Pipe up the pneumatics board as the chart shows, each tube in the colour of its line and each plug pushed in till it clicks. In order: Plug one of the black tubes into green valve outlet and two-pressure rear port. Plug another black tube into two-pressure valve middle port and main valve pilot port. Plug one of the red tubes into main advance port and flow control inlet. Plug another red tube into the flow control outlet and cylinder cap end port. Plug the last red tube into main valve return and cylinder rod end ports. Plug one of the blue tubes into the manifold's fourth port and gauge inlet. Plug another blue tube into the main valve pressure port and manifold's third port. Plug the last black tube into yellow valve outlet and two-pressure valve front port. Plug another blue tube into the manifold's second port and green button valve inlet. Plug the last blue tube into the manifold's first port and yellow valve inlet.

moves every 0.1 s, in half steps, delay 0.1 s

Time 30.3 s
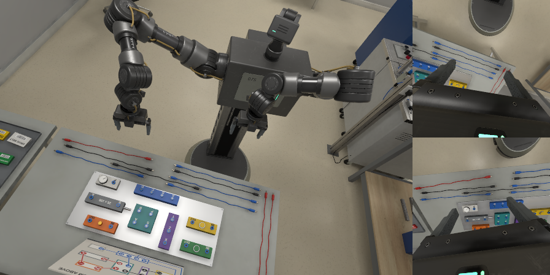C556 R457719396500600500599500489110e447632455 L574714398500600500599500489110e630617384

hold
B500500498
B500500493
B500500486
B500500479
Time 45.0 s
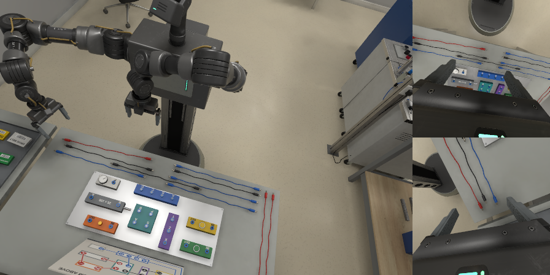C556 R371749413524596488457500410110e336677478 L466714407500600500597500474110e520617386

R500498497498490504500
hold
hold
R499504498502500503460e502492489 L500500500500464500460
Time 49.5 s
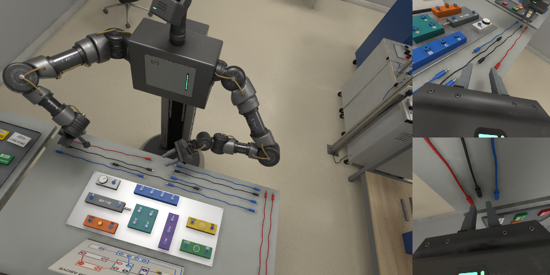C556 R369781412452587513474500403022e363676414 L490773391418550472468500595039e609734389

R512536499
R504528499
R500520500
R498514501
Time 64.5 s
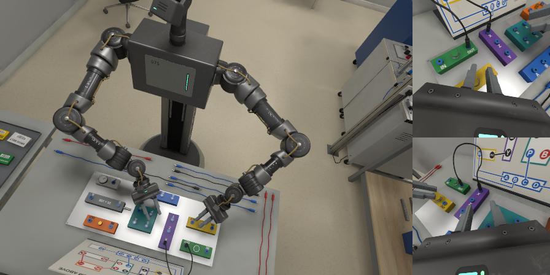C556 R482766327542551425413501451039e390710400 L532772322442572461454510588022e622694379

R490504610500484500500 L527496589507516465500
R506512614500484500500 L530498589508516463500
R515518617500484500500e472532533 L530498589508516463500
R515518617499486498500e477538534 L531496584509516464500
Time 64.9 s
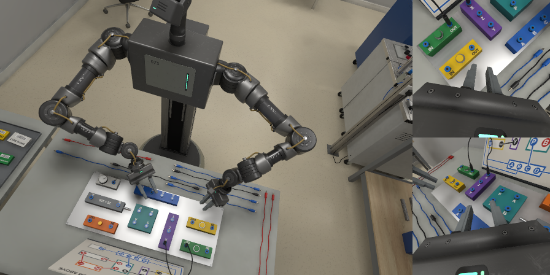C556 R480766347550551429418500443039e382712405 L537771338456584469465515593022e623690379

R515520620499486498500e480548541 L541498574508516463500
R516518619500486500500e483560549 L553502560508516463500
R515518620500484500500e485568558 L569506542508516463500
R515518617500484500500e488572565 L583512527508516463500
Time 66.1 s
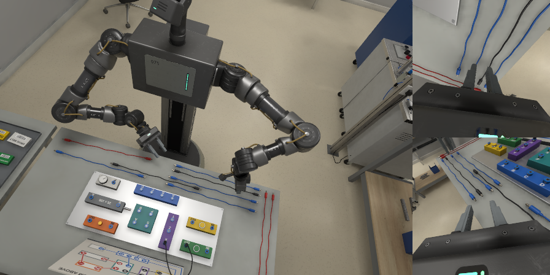C556 R486774401564550442433500426039e376740432 L584776359521597487511511599022e620679376

L591508506506514467500e492498489
L580506505505512469500
L560506504504510478500
L538504502501506484500
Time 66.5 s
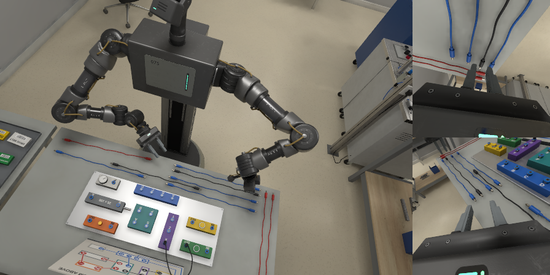C556 R486774401564550442433500426039e376740432 L602778360542590488522503597022e619679375

L520502500501502492500
L506500501
hold
hold
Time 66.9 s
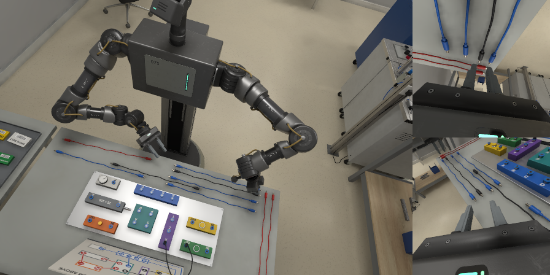C556 R486774401564550442433500426039e376740432 L607779360548587487525500597022e619680375

hold
L502510499
L500520497
L501532494
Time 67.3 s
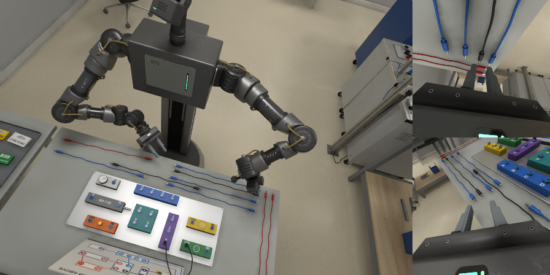C556 R486774401564550442433500426039e376740432 L607780360548587487525500597022e619680374

L500538493
L499538496
L499530498
L498520501
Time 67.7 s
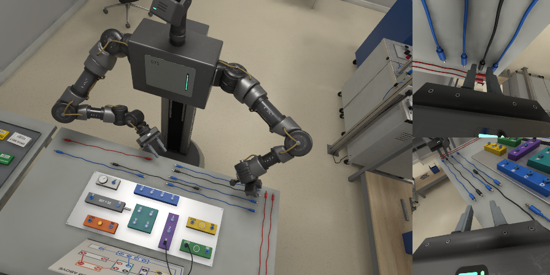C556 R486774401564550442433500426039e376740432 L607787359548587488525500597022e617685373

L500512500
L500506500
L500502500
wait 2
L500500500500498500478
hold
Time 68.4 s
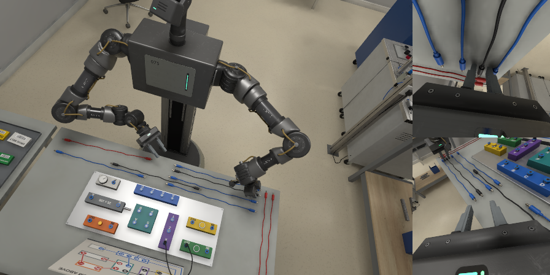C556 R486774401564550442433500426039e376740432 L607790359548587487525500597022e616687372

hold
hold
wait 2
L500492500
L498480501
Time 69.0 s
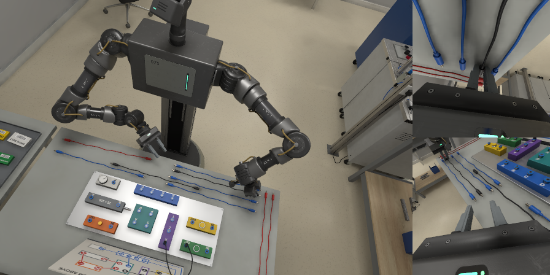C556 R486774401564550442433500426039e376740432 L607789359548587488524500597012e616686373

L488466504502502506500
L476456505505502514500
L458450510509502523500
L446450514512504531500
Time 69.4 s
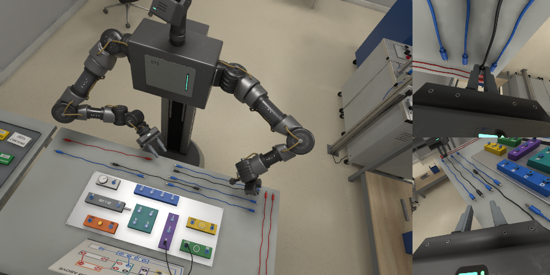C556 R486774401564550442433501426039e376740432 L604782360542590489525500597012e621681376

L439448514513504535500
L437450515514504537500e535468539
L436450517514504537500
L436448517514504537500
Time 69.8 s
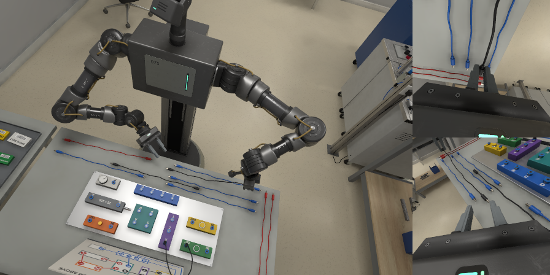C556 R486774401564550442433500426039e376740432 L593773363522597495528498596012e627676382

L437446515514504537500
L437446515514504537500
L433446516514504537500
L428444517514504537500
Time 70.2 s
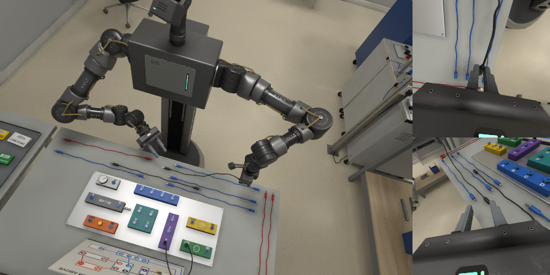C556 R486774401564550442433500426039e376740432 L578760366493600506532497595012e633672391

L418446519513504535500
L406446520514502534500
L399444521514504534500e491486487
L398444522512504533500e488482487
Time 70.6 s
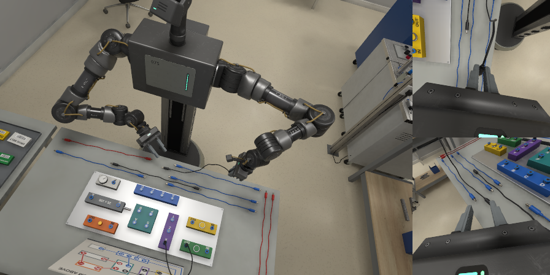C556 R486774401564550442433500426039e376740432 L561749371470594515535496593012e633670390

L396444523512504533500
L391444524513502535500
L394442524513502535500
L394440524513504535500
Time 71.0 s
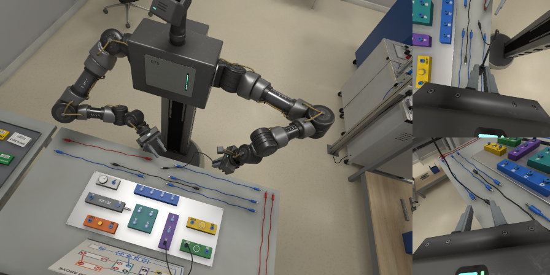C556 R486774401564550442433500426039e376740432 L539737375450583524538497592012e629668386

L397438525512504533500
L399438523513502532500e475496471
L406436520513502532500
L417432518512502531500
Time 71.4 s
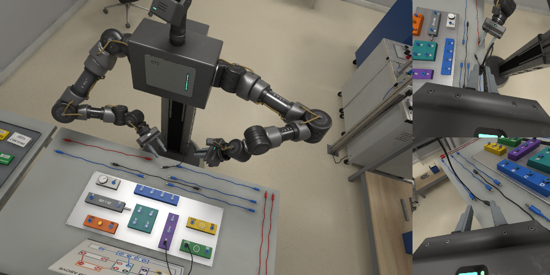C556 R486774401564550442433500426039e376740432 L519725380434568532541498591012e624668380

L441430513510502527500
L458428510507502524500
L475436506506502518500
L485444503504500509500
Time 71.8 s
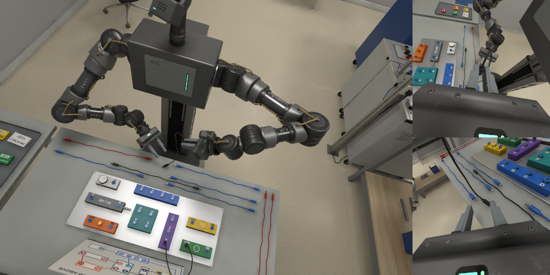C556 R486774401564550442433500426039e376740432 L507710383423553537543500590012e622668379

L493450500502500503500
L497452500501500502500
L500454500
L502458499e503478508
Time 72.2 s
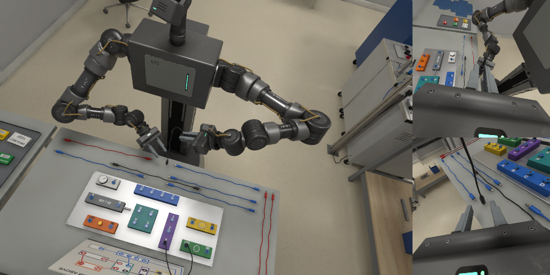C556 R486774401564550442433500426039e376740432 L506701383422550537543500590012e622666379

L502468499
L498480501
L498490501
hold
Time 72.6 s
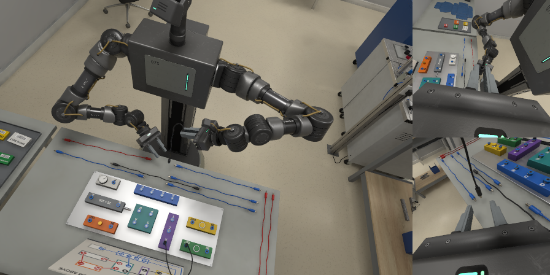C556 R486774401564550442433500426039e376740432 L506694383422550537543500590012e623662380

hold
hold
hold
hold
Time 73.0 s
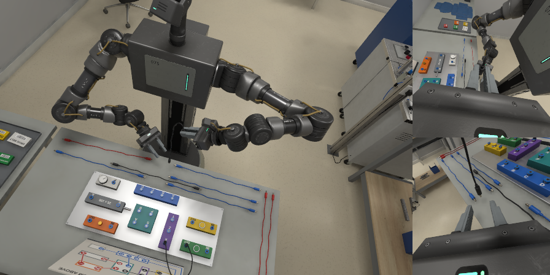C556 R486774401564550442433500426039e376740432 L506694383422550537543500590012e623662380

hold
hold
hold
hold
hold
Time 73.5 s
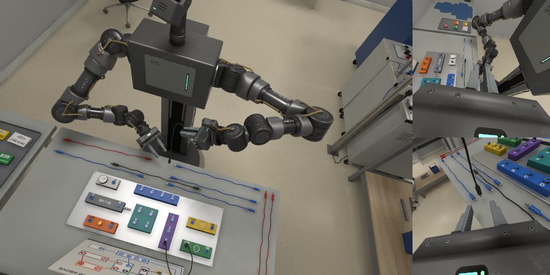C556 R486774401564550442433500426039e376740432 L506694383422550537543500590012e623662380

hold
hold
R510500493
R520502486
R531502475
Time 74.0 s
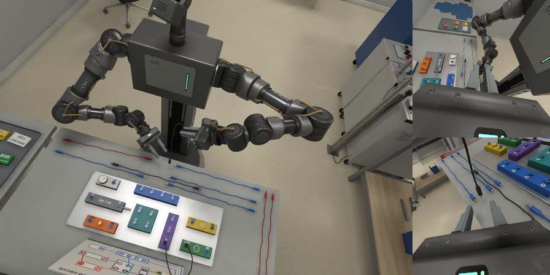C556 R488774400564550442433501426039e376741432 L506694383422550537543500590012e623662380

R538502470
R537500469
R531500475
R523500481
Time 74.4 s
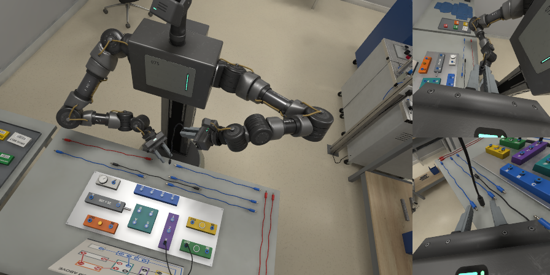C556 R495775394564550442433501426039e383740424 L506694383422550537543500590012e623662380

R513500488
R505500494
Re504494492
hold
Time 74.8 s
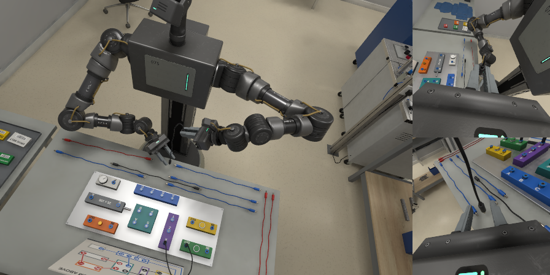C556 R497775391564550442433500426039e386739421 L506694383422550537543500590012e623662380

hold
hold
R500500500498500501461
hold
hold
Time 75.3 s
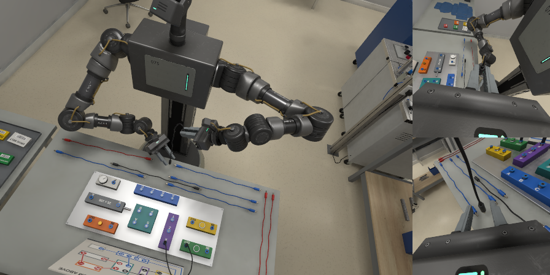C556 R497775391564550442433500426039e386738420 L506694383422550537543500590012e623662380

hold
hold
hold
hold
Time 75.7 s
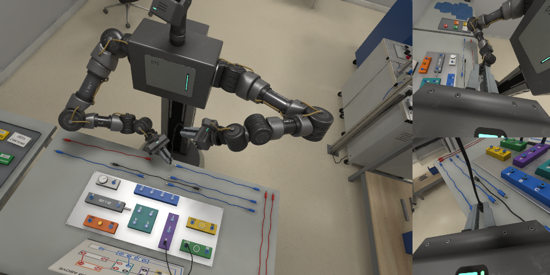C556 R497775391564550442433500426011e386739420 L506694383422550537543500590012e623662380

hold
R497496492 L499512491500496500500
R493492480 L496526481500490500500
R489488464500502500500 L493550466501480502500
R487486450502506499500 L489568454501472502500
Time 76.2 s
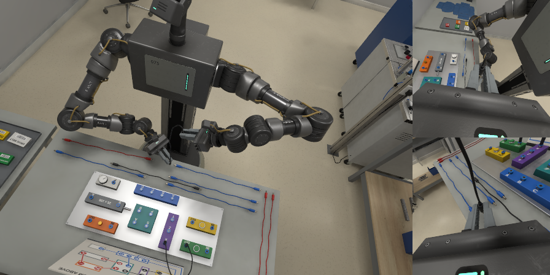C556 R497774390564550442433500426011e386737419 L506696381421550535541500591012e623663380

R483482438502506499500 L489584444500466500500
R484480433500506500500e494440460 L490592438500462500500
R482478430500506500500 L488596435500460500500
R481478432501506502500 L489598434500460500500e492544489
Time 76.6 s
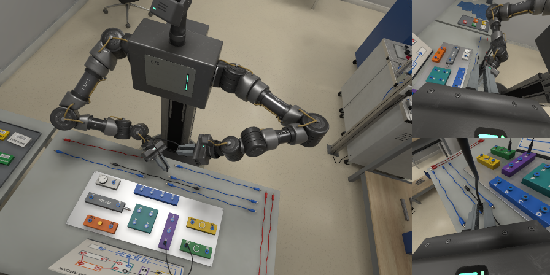C556 R494771378562550439430500429011e384727412 L503713370415549517520500598012e623672379

R480478431501508502500 L491598433500460500500
R482478430500508500500 L491596433498460501500
R482478430500506500500 L491596433498460501500
R479480429500506500500 L493596431500460500500
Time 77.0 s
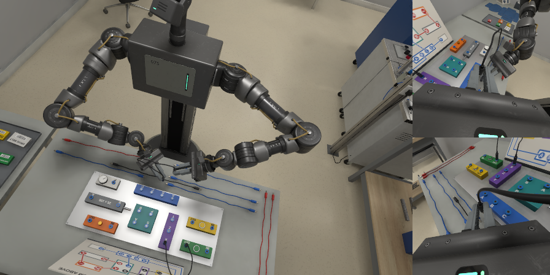C556 R489766361558550436426500433011e383715405 L501735355413549490489500599012e620685375

R477484423500510500500e506464481 L492588424500460500500
R475490414500514500500e513470481 L495576417500464500500e468546479
R473496404500518500500 L498560405499468498500e465532478
R471506398501522502500 L501548398499470498500e461524476
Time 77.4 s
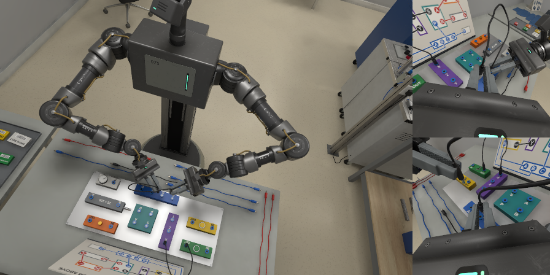C556 R485763344553550432421501439011e386709401 L500752339419549469464499593012e613695371

R470508393501524502500 L501542396500472500500
R471510398500522500500 L501540398498476501500
R477512416500518500500 L501538416500480500500
R482516437500516500500 L501538436500484500500
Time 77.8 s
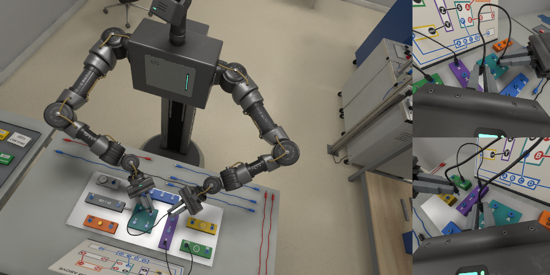C556 R479765323542551425412501452011e393709398 L500761318425549455448499585012e605700367

R489518464500510500500 L502538462500490500500
R494520485 L502534482498494501500
R498516497 L501526494
R500512500 L499516498
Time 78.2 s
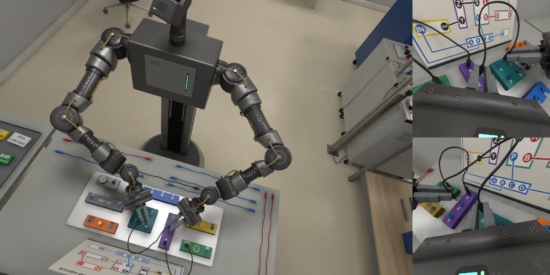C556 R477769316538551423410501457011e396711397 L500768311428549450442499582012e602704367

L498510501
hold
hold
hold
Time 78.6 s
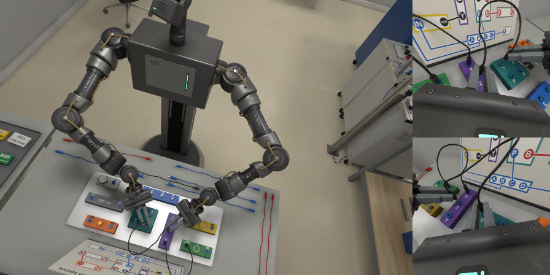C556 R477770316538551423410501457011e396712398 L500771311428549450442499582012e601706367

hold
R500504500500502500500 L501504502502500499500
R500510500 L501512502
R500514500 L500516500500500497500
R500514500501500502500 L500518500
R498514501 L500514500
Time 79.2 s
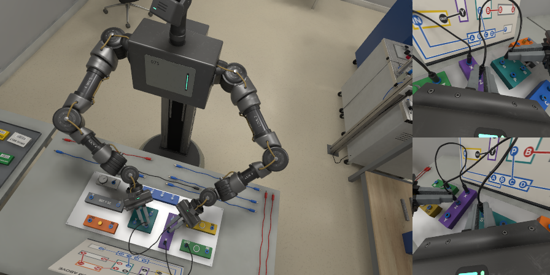C556 R477772316537551422409501457011e397713398 L500773311429550450442500582012e600707367

R498514501 L501512502
R498512501
R500510500
R500508500
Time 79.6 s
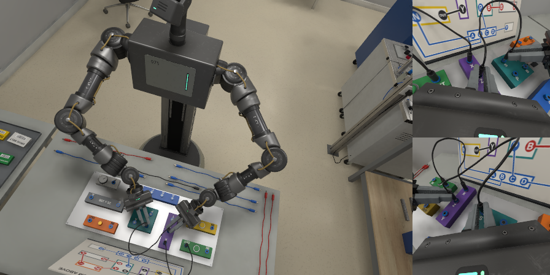C556 R477774316537551422409501457011e398714398 L500774311429549450442500581012e600708367

hold
hold
hold
R500508500 L498510501
R500514500 L498516501
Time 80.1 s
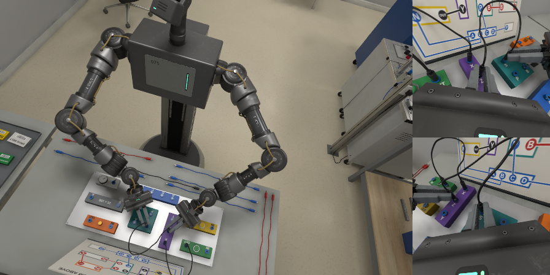C556 R477775316537551422409500458011e398715398 L500775311429549450442500581012e600708367

R500520500 L498520501
R500524500 L498522501
R500524500 L498524501
hold
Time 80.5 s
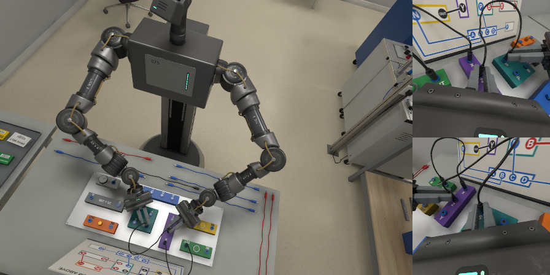C556 R477776316537550422409500458011e398716398 L500776311429548449442500581012e599709367

R500512500 L500512500
R500506500 L500504500
R500500500 L500498500
R499496498 L498494501
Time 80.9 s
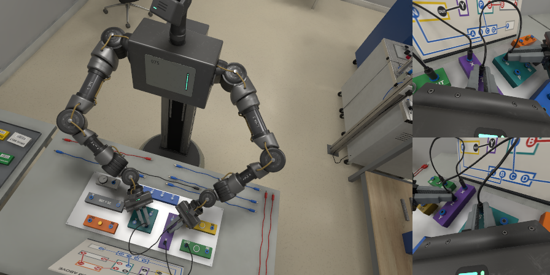C556 R477777316537551422409500458011e398716398 L500777311429549450442500581012e599709367

R499494498
hold
hold
R500494500497500500515 L500494503500500500514
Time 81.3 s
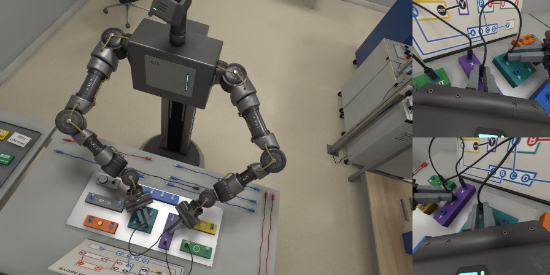C556 R477777316537552423410501457011e398715398 L500777311429550450442500581012e599709367

R500494500497500500513 L500494503500500500513
L501496502
hold
hold
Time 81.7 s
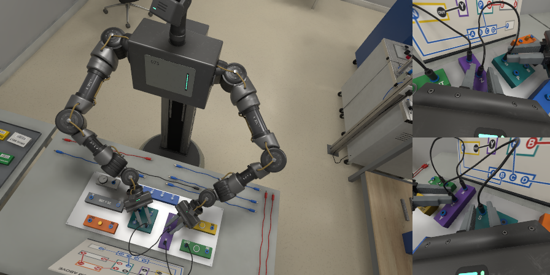C556 R477776316537551422410500457025e398715398 L500776311429550450442500581025e600708367

hold
hold
hold
R494496512500500500503 L509496509500500500514
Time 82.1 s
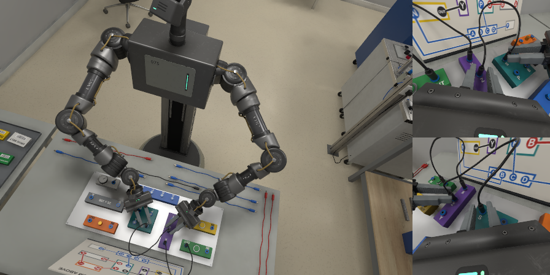C556 R477776316537551422410500457024e398715398 L500776311429550450442500581025e600709367

R487492524501500502500 L518492519
R477488546503498505497 L527486537e535484514
R469486567507494510500e448468513 L528480559500502500500e544482520
R457488585512490516500 L519478582500504500500e547490528
